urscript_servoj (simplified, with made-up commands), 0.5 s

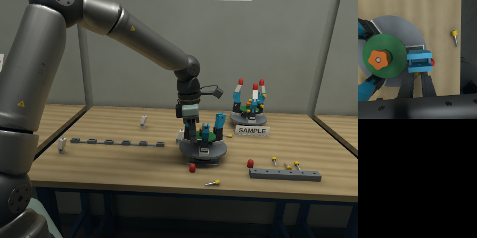R joints -36 29 -40 100 16 52 35, 568 28 100, 9 -9 -99, -70 -72 0, 13. Torso joints 462. Base. Camera 19 -498 465, 63 68 -37, 74 -67 3
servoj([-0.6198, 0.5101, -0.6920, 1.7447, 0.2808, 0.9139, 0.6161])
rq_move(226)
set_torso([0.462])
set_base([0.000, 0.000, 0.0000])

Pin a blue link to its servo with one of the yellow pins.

servoj([-0.5919, 0.5267, -0.6855, 1.7182, 0.2899, 0.9229, 0.5968])
rq_move(255)
